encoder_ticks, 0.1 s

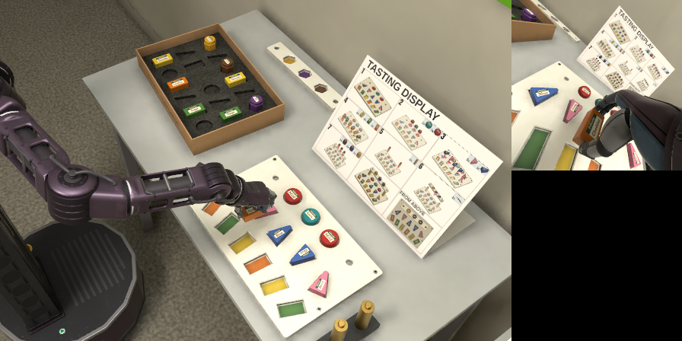R joints 105 86 -120 77 99 -39 -8, 462 -538 103, 0 0 -100, 100 -9 0, 53, tips 13 7 105, 20 73 106, 5 73 105, -9 35 47, -18 35 43. Torso joints 701. Base. Camera 82 -1121 1119, 34 52 -78, 83 -55 0
3238,3025,688,2923,3177,1606,1962,53,13,7,105,20,73,106,5,73,105,-9,35,47,-18,35,43,701,0,0,2048

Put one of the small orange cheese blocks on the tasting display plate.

3192,3028,703,2793,3344,1597,1749,38,14,25,103,19,65,106,5,64,104,-9,35,47,-18,35,43,701,0,0,2048
